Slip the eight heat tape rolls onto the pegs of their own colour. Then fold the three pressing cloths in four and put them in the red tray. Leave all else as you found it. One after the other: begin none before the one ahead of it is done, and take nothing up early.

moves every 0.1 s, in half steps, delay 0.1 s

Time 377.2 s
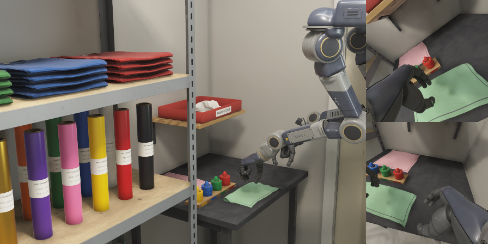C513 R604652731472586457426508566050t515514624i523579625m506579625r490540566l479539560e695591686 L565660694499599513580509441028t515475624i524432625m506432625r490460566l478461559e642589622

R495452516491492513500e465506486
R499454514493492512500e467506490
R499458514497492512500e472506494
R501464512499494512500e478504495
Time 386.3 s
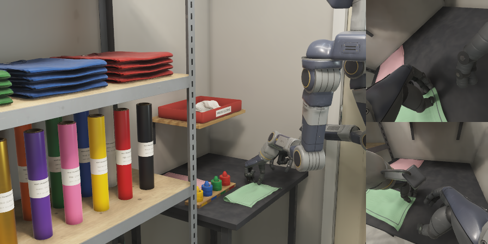C513 R603663736463579451420500560050t515514624i523579625m506579625r490540566l479539560e686617683 L574676729500600500580500440013t514474625i524445625m506447626r490460566l478461559e607620635

Li500505500m500506499
L502504496i500505500
Li500505499
L504504496t502489498i499504498m499504498
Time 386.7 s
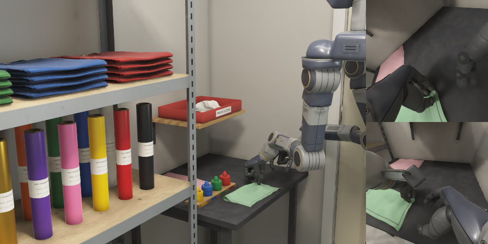C513 R603663736463579451420500560050t515514624i523579625m506579625r490540566l479539560e686617683 L574676729500600500580500440007t514474625i524451625m507452625r490460566l478461559e607620635

Lt502481495i498506497m499508496r500500497l501500497
Lt503474492i497507496m498510494
Lr500500497
Lt503477493m497510495r500500497l501499498
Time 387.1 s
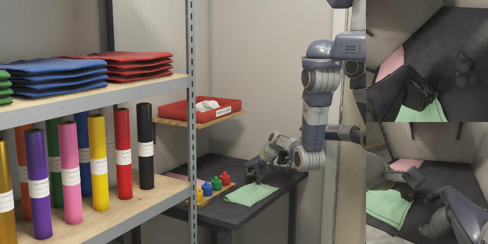C513 R603663736463579451420500560050t515514624i523579625m506579625r490540566l479539560e686617683 L575676729500600500580500440000t515469624i522457623m508453625r490460563l479461557e608620634

L502500496i499505498l501499498
L502490496502500500500r500500497l500500498
L502478496504500498500t502476492i499505498r500499497l500500498
L504466494506498496500i498506497l500500498
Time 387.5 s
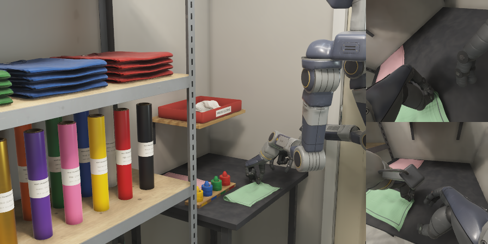C513 R603663736463579451420500560050t515514624i523579625m506579625r490540566l479539560e686617683 L575673728501600501580500440000t515468624i523457623m507453626r490460560l479460554e608620633

L505460490508500494500r500499497l500499498
L505458488512500493500l500499498
L505458486513500491500r500499498
L505460486513500489500l500499499
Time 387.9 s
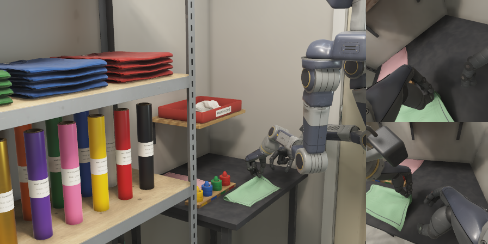C513 R603663736463579451420500560050t515514624i523579625m506579625r490540566l479539560e686617683 L576665726506599509580500440000t516467625i523456623m508453626r490458557l478459551e608621628

L505462486511500491500r500499499
L505464488512500493500r500499499
L507468490510500493500
L505474490508500494500
